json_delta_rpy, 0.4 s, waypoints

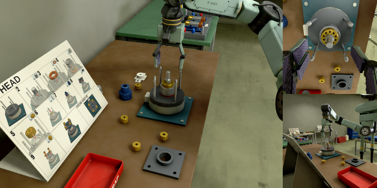R 642 -147 202, 1 0 -100, -100 -2 -1, 75. Base. Camera 451 713 643, 28 -79 -55, -95 -32 -1

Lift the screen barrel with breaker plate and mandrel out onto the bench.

{"arm": {"position": {"x": 0.0, "y": 0.0, "z": -6.0}, "rotation": {"roll": 0.4, "pitch": 0.3, "yaw": -0.2}, "grip": 0.55}, "base": {"forward": -0.5, "left": -0.4, "turn_left": 0.0}}
